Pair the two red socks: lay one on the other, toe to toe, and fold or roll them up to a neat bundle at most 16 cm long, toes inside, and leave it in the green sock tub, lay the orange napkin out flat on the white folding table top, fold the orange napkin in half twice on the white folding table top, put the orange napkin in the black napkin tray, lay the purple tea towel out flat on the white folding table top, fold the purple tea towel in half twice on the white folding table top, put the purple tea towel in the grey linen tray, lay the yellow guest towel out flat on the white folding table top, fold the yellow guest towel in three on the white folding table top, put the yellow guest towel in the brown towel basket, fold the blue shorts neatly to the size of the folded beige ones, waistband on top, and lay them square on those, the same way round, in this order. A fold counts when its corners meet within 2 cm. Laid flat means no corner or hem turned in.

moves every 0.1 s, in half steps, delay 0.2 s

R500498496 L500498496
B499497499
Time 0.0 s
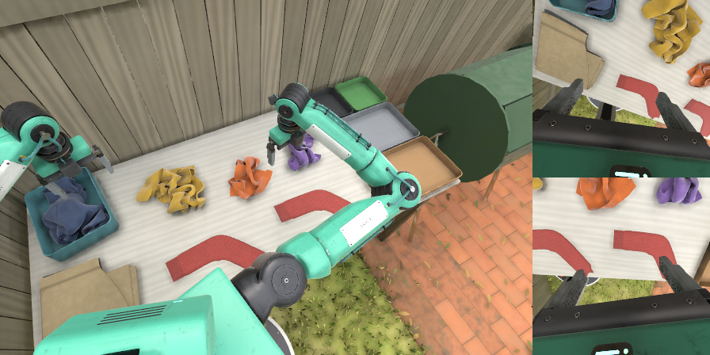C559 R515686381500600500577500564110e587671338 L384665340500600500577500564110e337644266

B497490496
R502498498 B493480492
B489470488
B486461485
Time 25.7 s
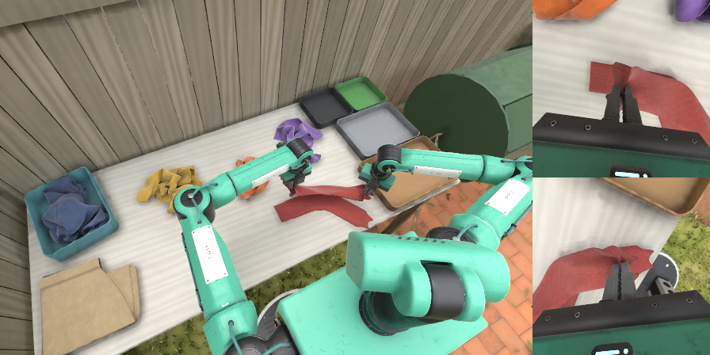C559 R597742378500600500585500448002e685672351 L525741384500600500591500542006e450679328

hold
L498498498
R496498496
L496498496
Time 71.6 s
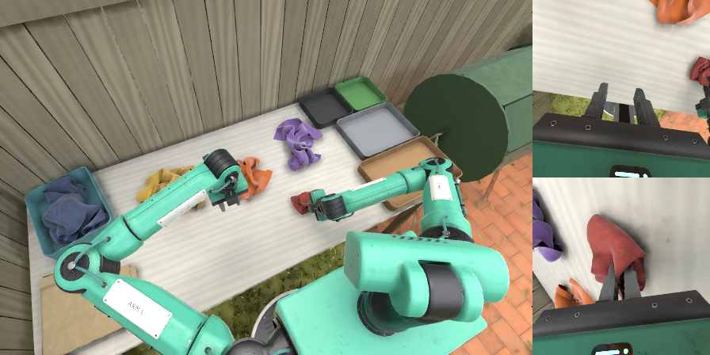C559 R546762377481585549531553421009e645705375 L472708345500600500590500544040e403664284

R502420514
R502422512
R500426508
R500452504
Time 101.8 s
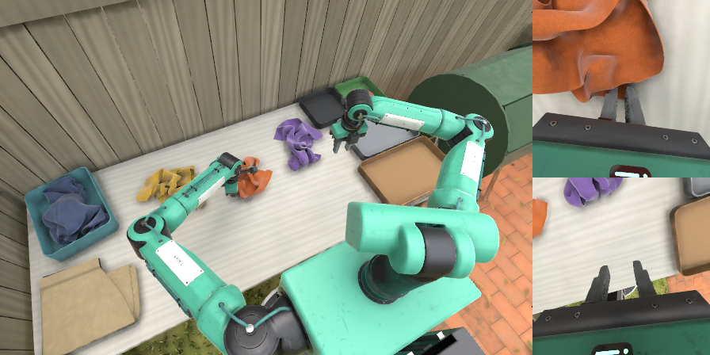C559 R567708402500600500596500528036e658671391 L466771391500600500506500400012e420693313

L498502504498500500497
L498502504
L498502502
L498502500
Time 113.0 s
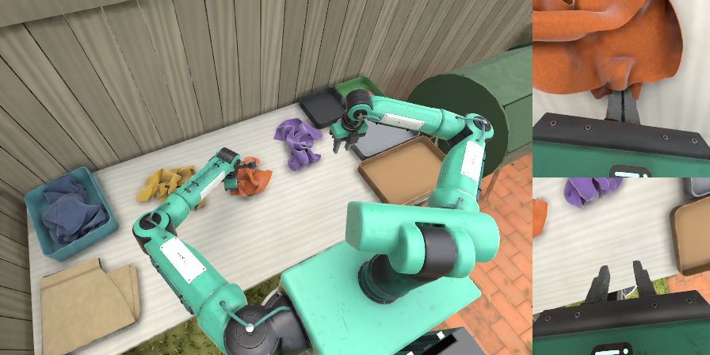C559 R567708402500600500596500528036e658671391 L465771396500600500506500400002e423693316

L492480496
L488474496
L482468496
L478464496
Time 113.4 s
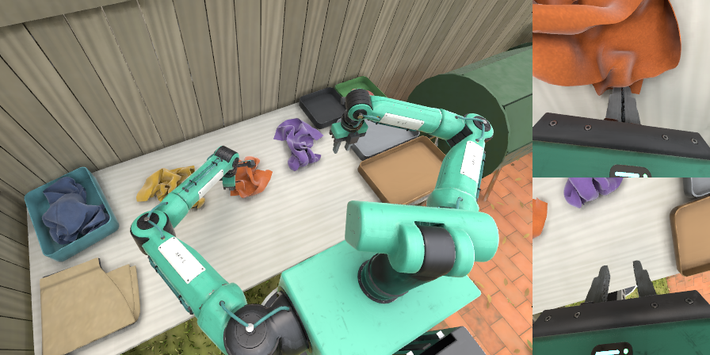C559 R567708402500600500596500528036e658671391 L464768396500600500506500400002e422691315

L478468496
L486480496
hold
L500496498
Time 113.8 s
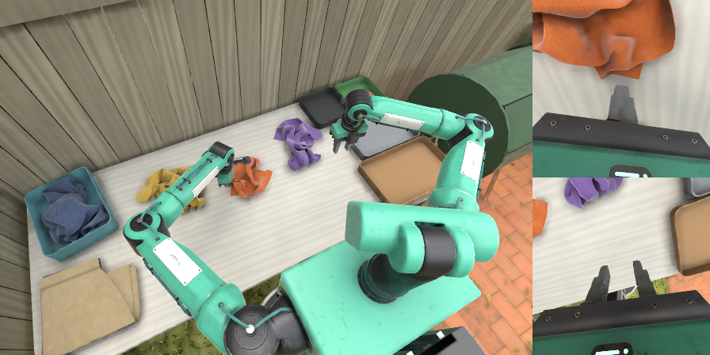C559 R567708402500600500596500528036e658671391 L460761396500600500506500400000e419688313

hold
L500498498
hold
L500504496502500500522e502496504
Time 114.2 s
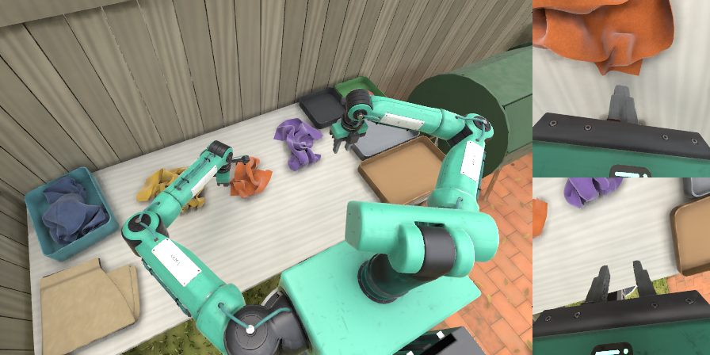C559 R567708402500600500596500528036e658671391 L459760396500600500506500400000e419688313

L504510496e502500502
L504514494504500500533
L506516494
L504516494504500500523
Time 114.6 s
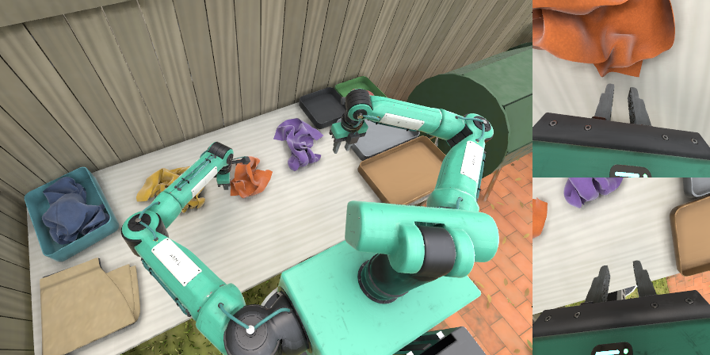C559 R567708402500600500596500528036e658671391 L460762395500600501506501400032e419687313

L504516492
L506516492502500500500
L508514496
L512512498
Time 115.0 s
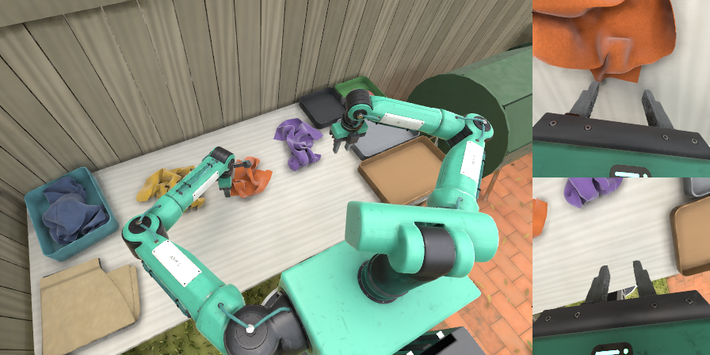C559 R567708402500600500596500528036e658671391 L461765394500600503506503400065e419689312

L514510498
L512510498
L508510498
L506510498
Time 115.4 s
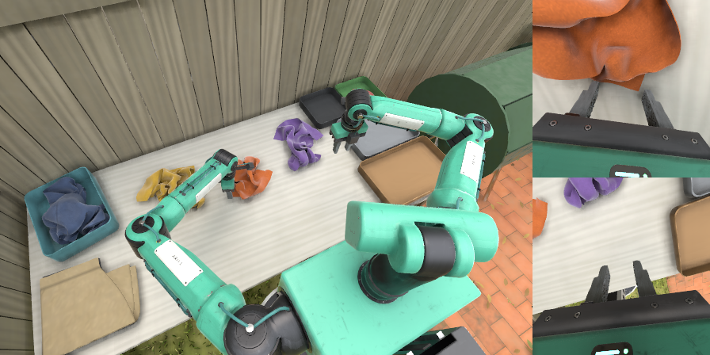C559 R567708402500600500596500528036e658671391 L463768394500600503506503400065e420691313

L506508498
L504506498
hold
hold
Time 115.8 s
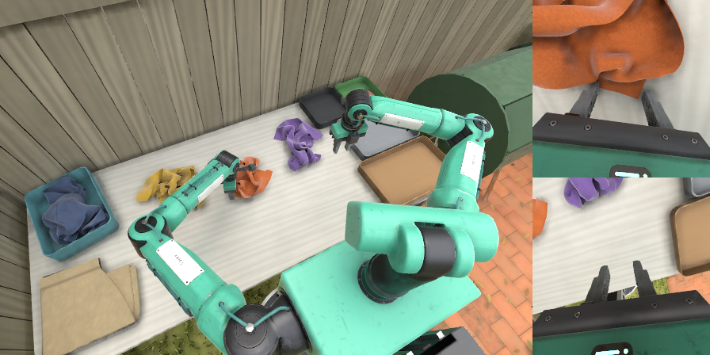C559 R567708402500600500596500528036e658671391 L465771395500600503506503400065e421693313

L500502498500500500493
L500502502
L500502504502500500486
L498502506
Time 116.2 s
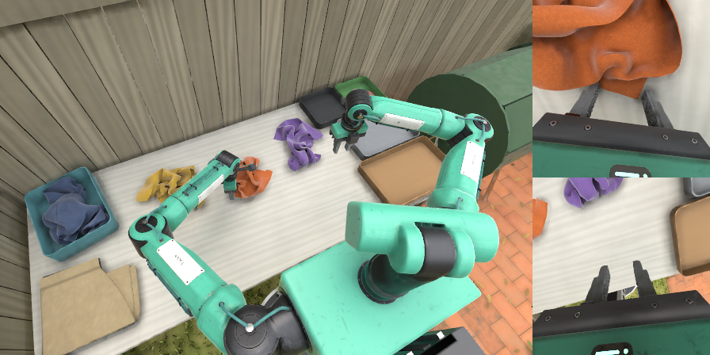C559 R567708402500600500596500528036e658671391 L465771395500600503506503400059e421693314

L498502506500500500492
L498502510
L500502508500500500493
L500502506
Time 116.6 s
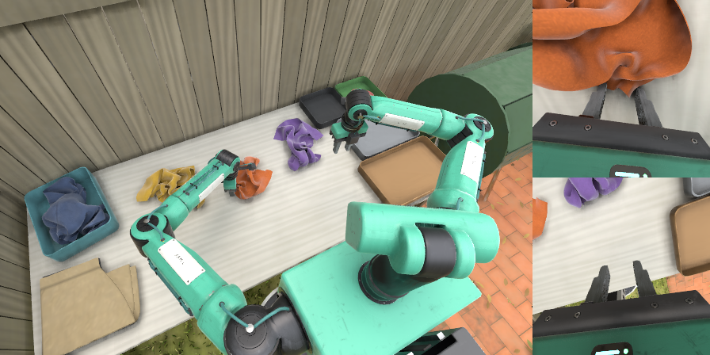C559 R567708402500600500596500528036e658671391 L465771396500600503506503400043e422693314

L498502506
hold
hold
hold
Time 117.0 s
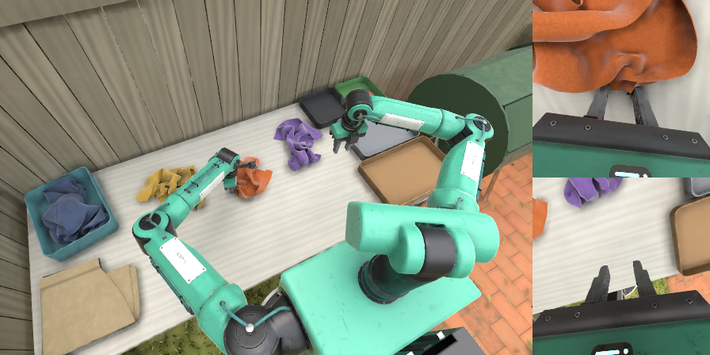C559 R567708402500600500596500528036e658671391 L465771398500600503506503400036e423693316

L502502498500500500493
L504502500500500500490
L506502502500500500490
L504500502500500500490
L504500502
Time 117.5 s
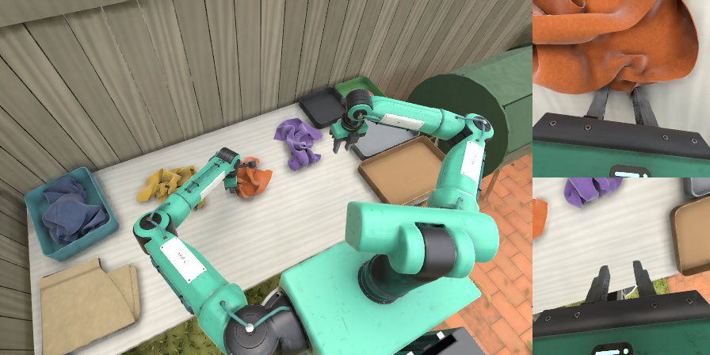C559 R567708402500600500596500528036e658671391 L465771399500600504506504400036e423693316

L502502502500500500490
L502502504500500500490
L502502504498500502491
L500502504498500502492
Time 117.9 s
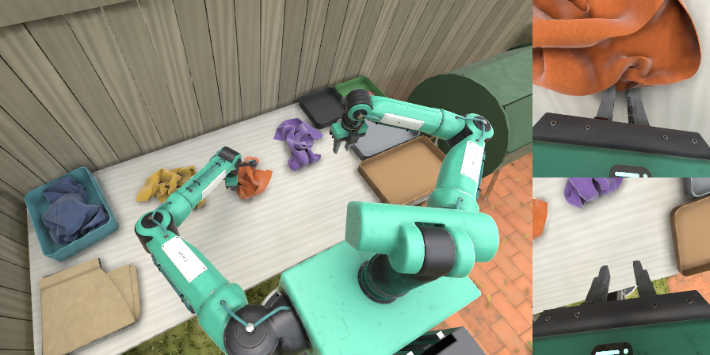C559 R567708402500600500596500528036e658671391 L466771400500600504506504400016e424693317

L500502504500500500495
hold
L498502498
hold
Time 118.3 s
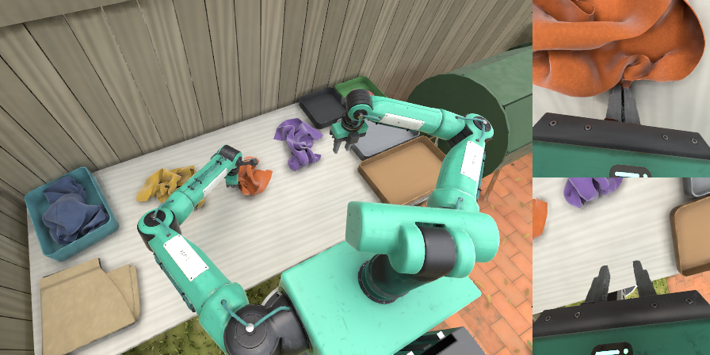C559 R567708402500600500596500528036e658671391 L466771401500600504506504400002e426693318

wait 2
L496496498498500500500
L494488498496500500500
L494484498496500500500
L494480496496500500500
L488472496
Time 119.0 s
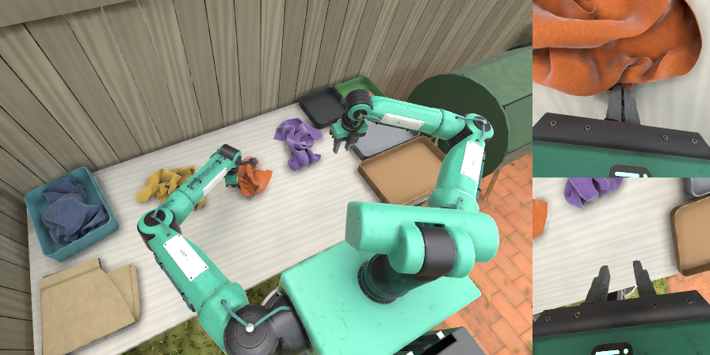C559 R567708402500600500596500528036e658671391 L466770401500600502506502400002e426693319

L480464498e492478500
L476460495e488474498
L478462496
L488478496
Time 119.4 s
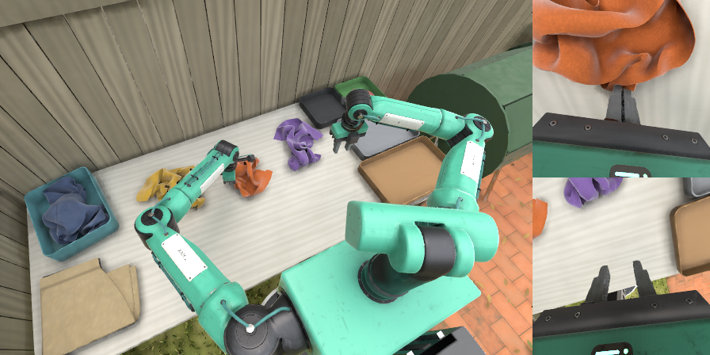C559 R567708402500600500596500528036e658671391 L463764401500600500506500400002e424690318

L496490498
L500498498498500500500
hold
hold
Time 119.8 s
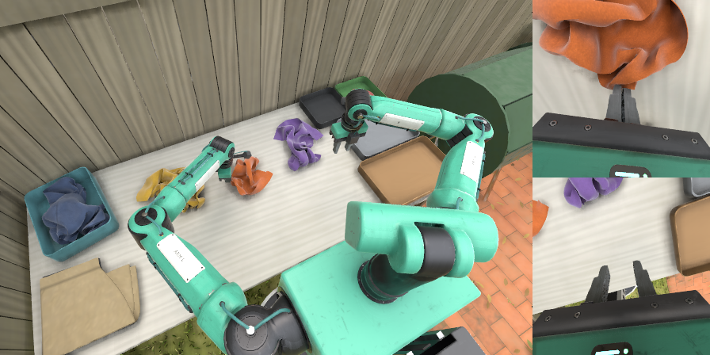C559 R567708402500600500596500528036e658671391 L460760401500600500506500400002e422687317

L494474486500498500500
L491450476502496500500
L491438472502496500500
L493440472500496500500
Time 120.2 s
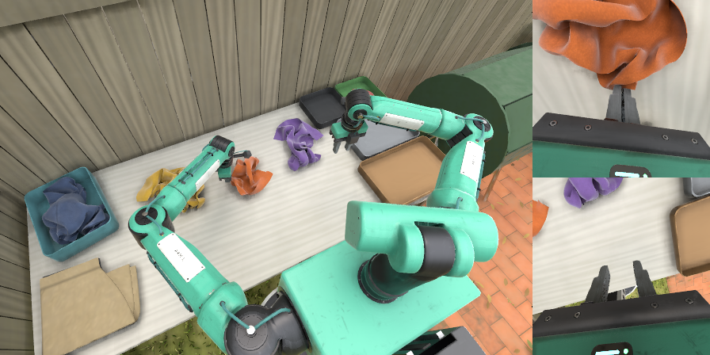C559 R567708403500600500596500528036e658671391 L460758400500600499506499400002e422686317

L495440474498494500500
L493440474
L493440474500496500500e482468484
L491440474500494500500
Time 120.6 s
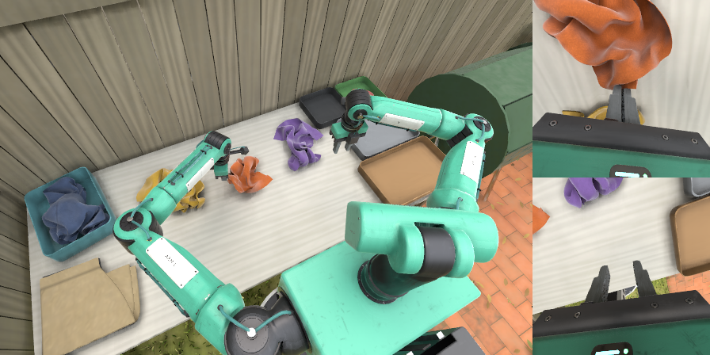C559 R567708402500600500596500528036e658671391 L458745395500600500510500401002e416680312

L491440474
L491440472500496498500
L499436472500494496500
L505430472500492492500
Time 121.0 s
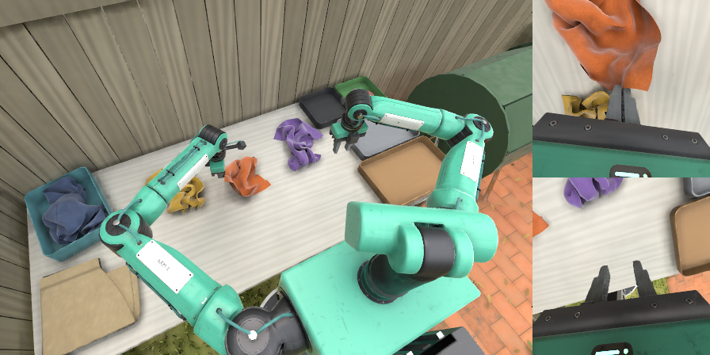C559 R567708402500600500596500528036e658671391 L457732390499600500513500401002e412674308

L509428472502490490500e484472478
L509430472502490490500
L511430472502492490500
L511430474502492490500
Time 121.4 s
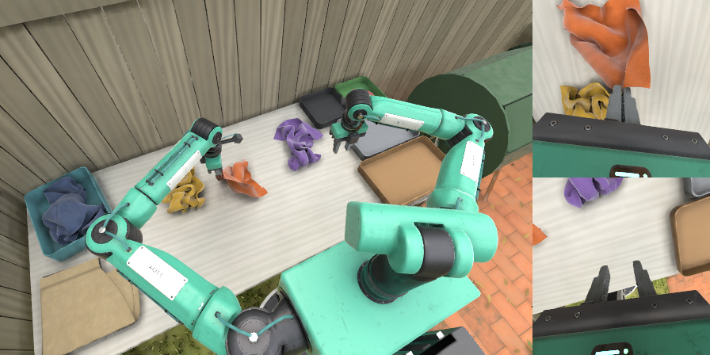C559 R567708402500600500596500528036e658671391 L457718384504600501519500402002e408668302

L509428474502492490500
L509426472502492490500
L511426470502492490500e490472480
L511428470502492490500
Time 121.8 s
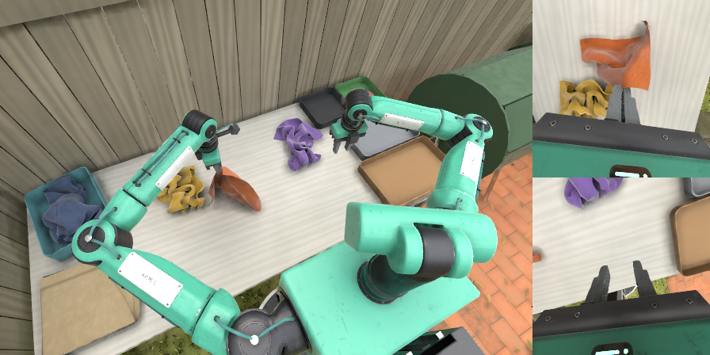C559 R567708402500600500596500528036e658671391 L459703379511599504525501403002e406664298

L507426472502490490500
L507428472502490490500
L507426472502492490500
L507430472502494490500
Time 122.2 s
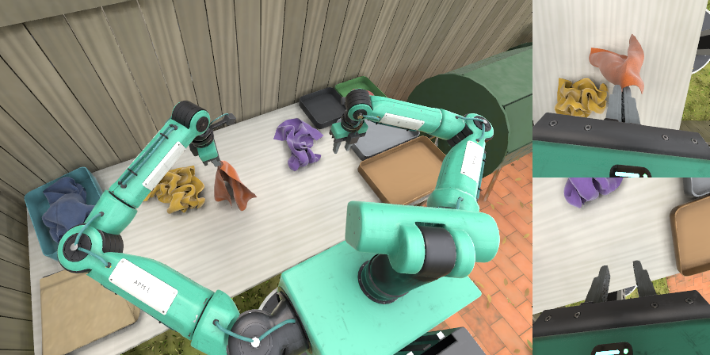C559 R567708402500600500596500529036e658671391 L461688373518598507531501405002e404658293

L504454482500496492500
L502484492
hold
hold
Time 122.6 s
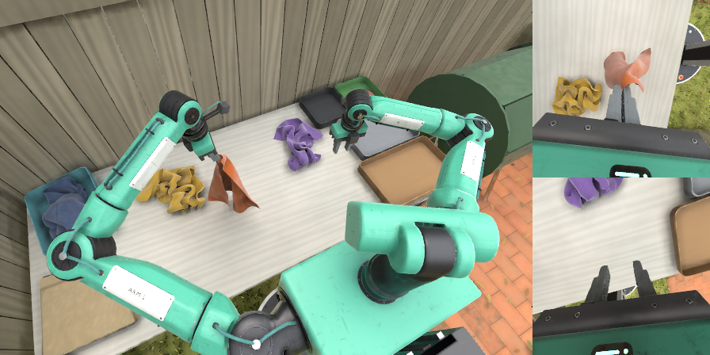C559 R567708402500600500596500528036e658671391 L462674368524597509536500407002e403654290

hold
hold
hold
hold
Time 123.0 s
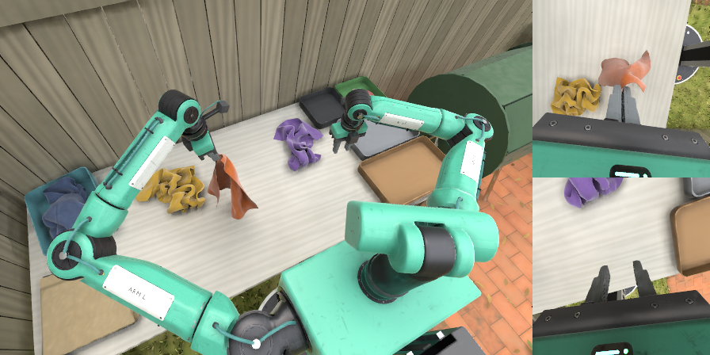C559 R567708402500600500596500529036e658671391 L462675369524597509536499407002e403654290

hold
hold
hold
hold
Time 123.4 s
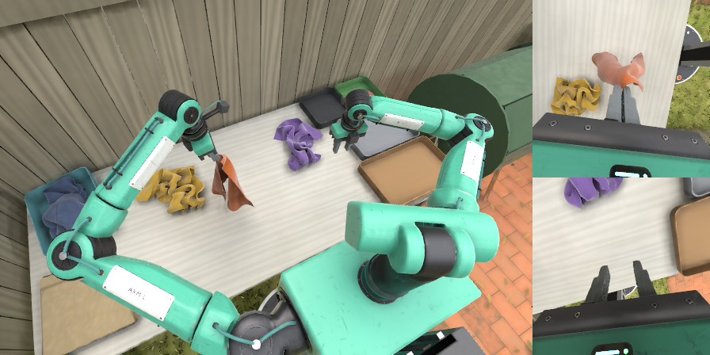C559 R567708402500600500596500528036e658671391 L462675368524597509536499407002e403654290

hold
R496500492498502502500
R490504484492502506500
R483508476488504508500
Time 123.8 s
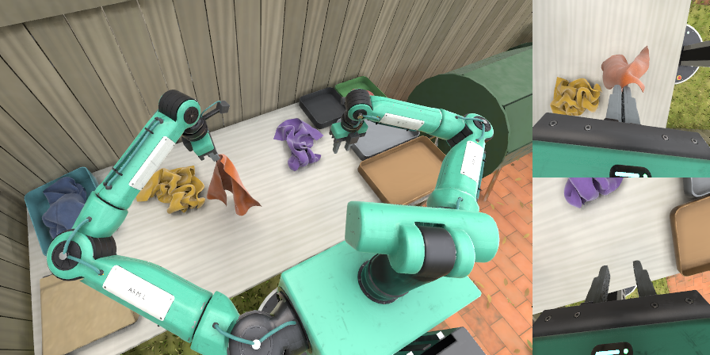C559 R567708402500600500596500528036e658671391 L462675368524597509536499407002e403654290

R477508467482506512500
R469508457476508515500e496506502
R465506449472512517500e500504500 Le502494500
R461502441468516517500e500506500
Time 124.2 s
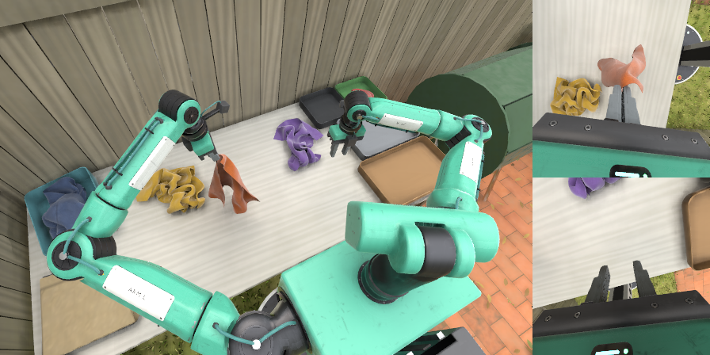C559 R564709398494599491596508525036e657673391 L462675368524597509536499407002e403654290

R455498435460520519500e498508500
R449492431454522521500e498510500
R445482431448528521500e502512498
R441472433442534521500e500512498
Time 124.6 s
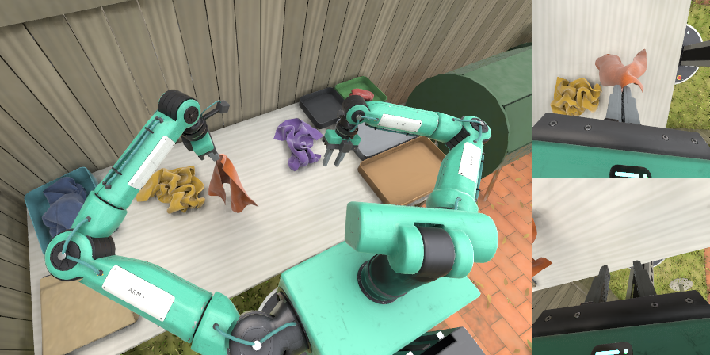C559 R555710386480593469596525510036e658673391 L462674368524597509536499407002e403653289

R439460439436538519500e500514498
R437450447430542514500e500516498
R437442463426546510500e498514498
R434438481418550506500e504516496
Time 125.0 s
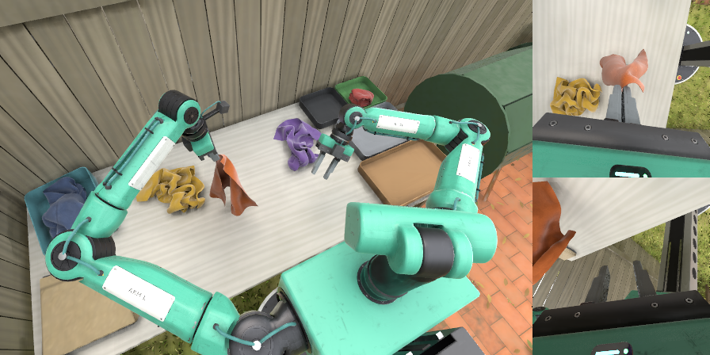C559 R543705372457569442590535475036e658676390 L462675368524597509536499407002e403654289

R436436503414554502500e502516496
R437440527410556496500e502516496
R441452551406558492500e502518496
R446466573404560488500e502518496
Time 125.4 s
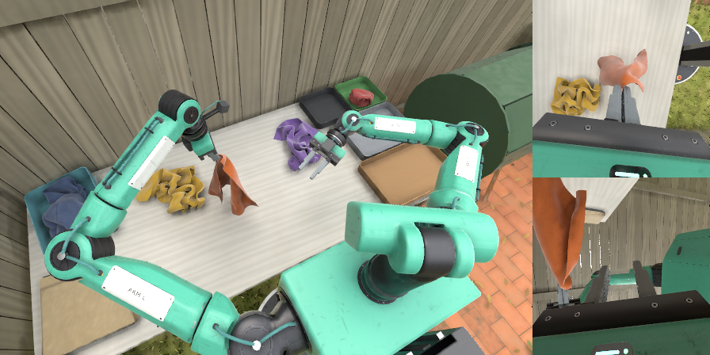C559 R529692368431529434571510430036e659678389 L462675368524597509536499407002e403653289

R456480593402562486500e504516494
R466496609404562484500e504514494
R479514620410560482500e504512496
R493530624412560480500e504510496
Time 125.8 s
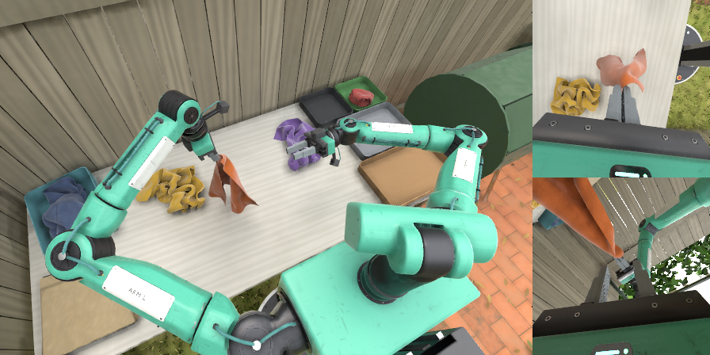C559 R517685383408497461535449421036e660681388 L462675368524597509536499407002e403653289

R507542620418558478500e504506496
R520550610422556476500e504504494
R532560597425554474500e504504496
R540566573429546472500e504502496
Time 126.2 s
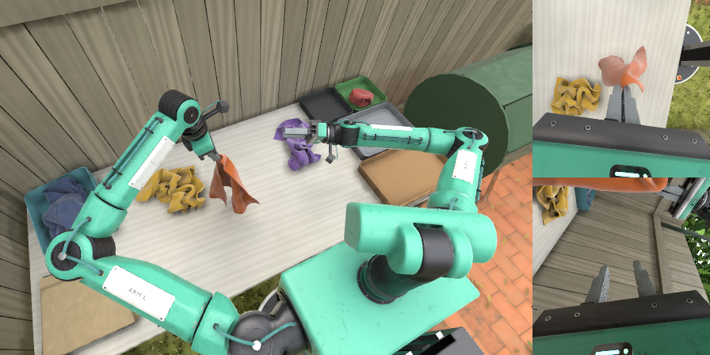C559 R515690409400501505498408462036e661682387 L462675369524597509536499407002e403653289

R545570553433540473500e502502498
R547568531435536471500e502498498
R550568509437530471500e502500498
R550562489439524471500e504498498
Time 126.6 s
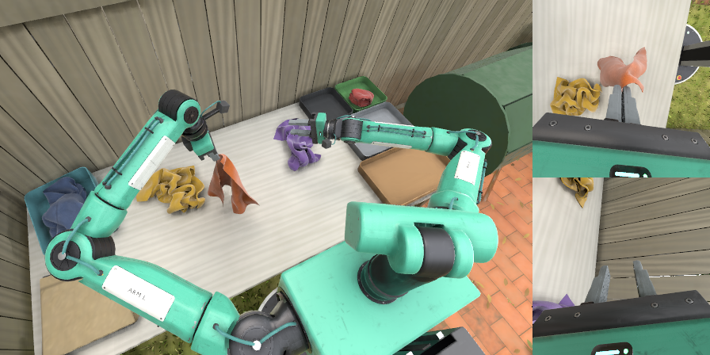C559 R523704426410530531475405519036e663682386 L462675368524597509536499407002e403653289

R551556473439518473500e502498498
R547544461443512475500e500498500
R543536453447508475500e502498500
R539526447450506477500e498500502
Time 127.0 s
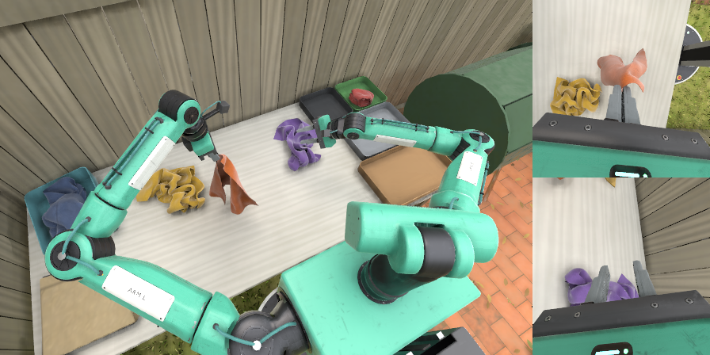C559 R534718425425561525465432564036e665682385 L462675368524597509536499407002e403653289

R537516445454502479500
R533508445460500481500
R529502451466498485500
R525498455470498487500
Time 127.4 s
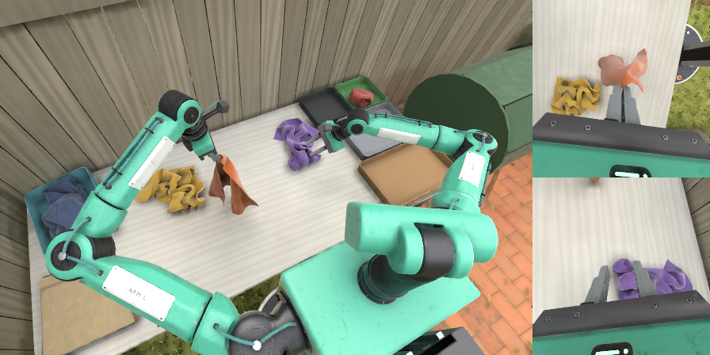C559 R543725414438578501460467586036e666681384 L462675368524597509536499407002e403653289

R521496460474496489500
R517494468480496492500
R513494476484498494500
R508496482490498496500
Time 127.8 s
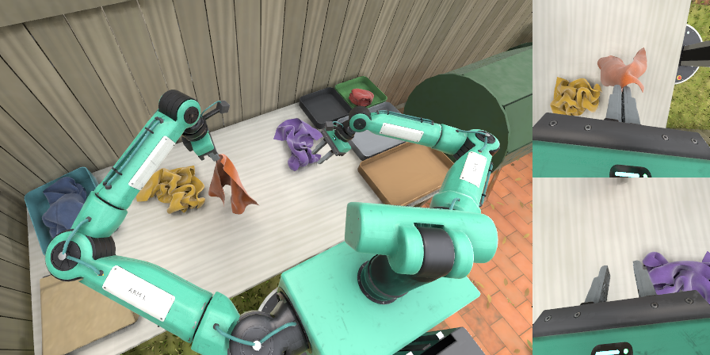C559 R549725405445582482457491590036e666681384 L462675368524597509536499407002e403653289

R504498490
hold
hold
hold
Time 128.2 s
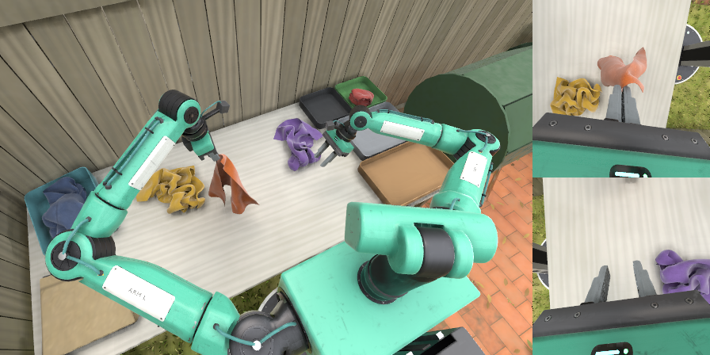C559 R550725401448582475456500590036e667680384 L462675368524597509536499407002e403653289

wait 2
R480494480496500506504
R459492463492500512507
R451494455492500514500
R451494455494500516504
R451492453494500516500
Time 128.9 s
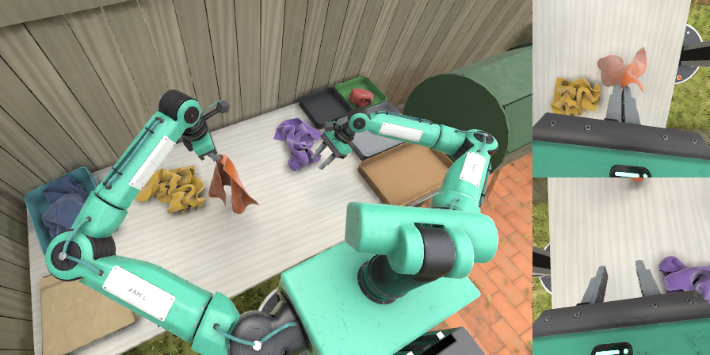C559 R546724398445579473456500590043e665682384 L462675368524597509536499407002e403653289

R453490453492500516503
R451490457492500516500
R449492457492500516503
R451490457494500514500
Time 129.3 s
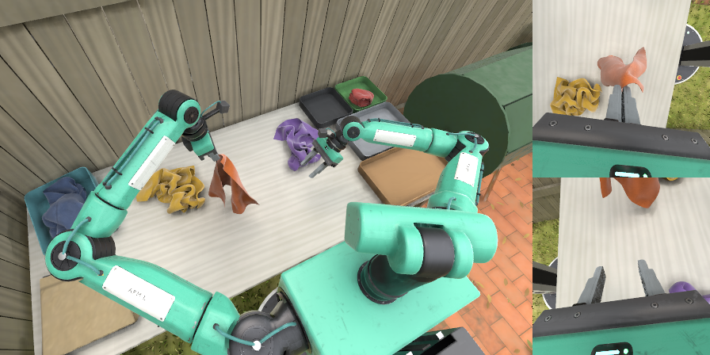C559 R536723389437571469456500590050e662686386 L462675368524597509536499407002e403653289

R455490455494500514504
R455492455494500516500
R455492457492502516503
R453492457492500516500e470522509
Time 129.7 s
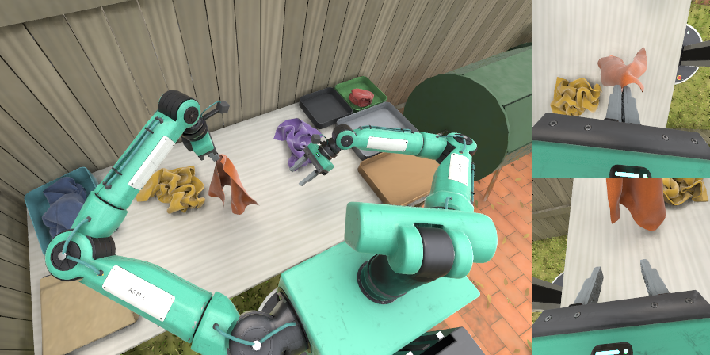C559 R525721380430562465456500590057e656691388 L462675368524597509536499407002e403653289

R457494461494500514500
R475496475496500510500
R492498490498500504500
hold
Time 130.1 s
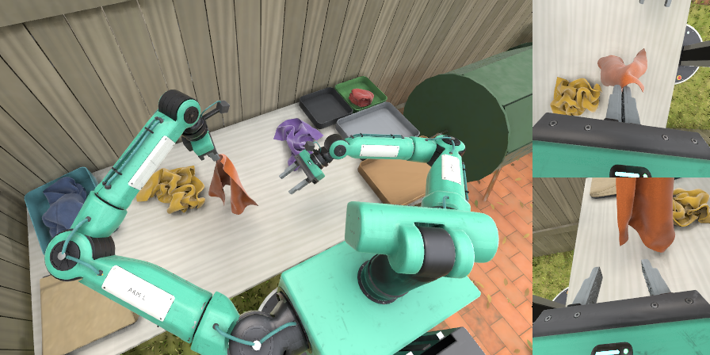C559 R516720371423552462456500590060e651695390 L462675368524597509536499407002e403653289

hold
hold
hold
hold
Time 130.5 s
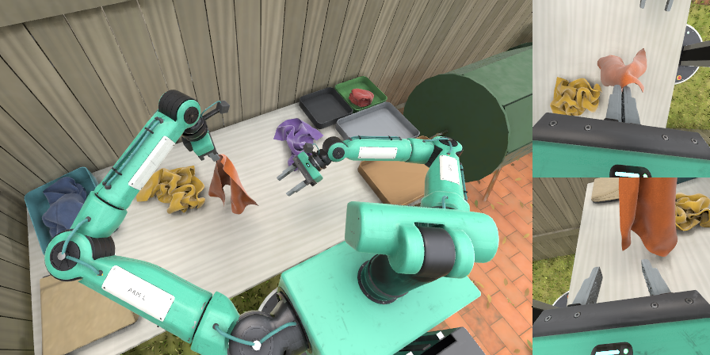C559 R515720370422550461456501590060e650696390 L462675368524597509536499407002e403653289

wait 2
R494504488500516504497
R488510478500530506504
R489510472500536510500
R489508470500536510497
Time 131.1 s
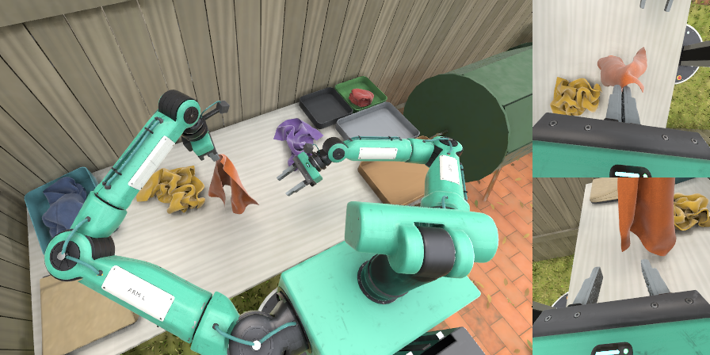C559 R514720370421550465460500591057e651696390 L462675369524597509536499407002e403653289

R487510470498534510500
R487508474498534510497
R489508476500536510500
R491508476500536510496
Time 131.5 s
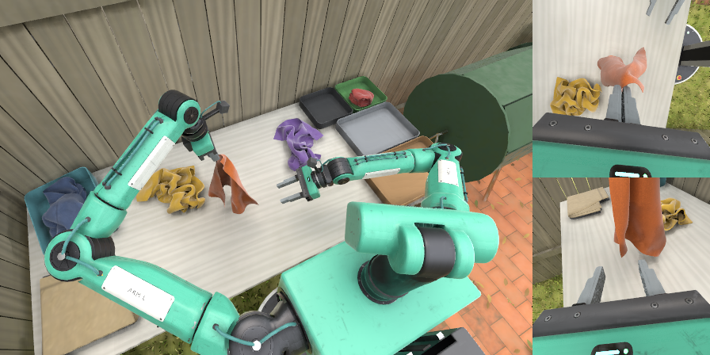C559 R511723364411544486484499599051e652703386 L462675368524597509536499407002e403653289

R491510476500538510500
R486510480500536510500
R476512489500524508500e459572455
R466514501e458536489
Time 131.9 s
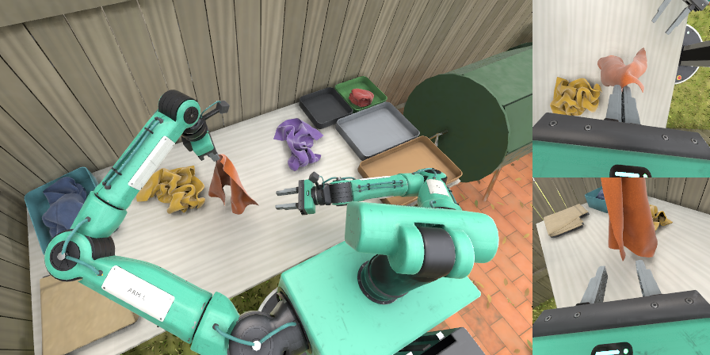C559 R509725359408537509510500599044e648726374 L462675368524597509536499407002e403653289

R460516509e456518505
R460514507e458516505
R474508501e472508501
Re490502502
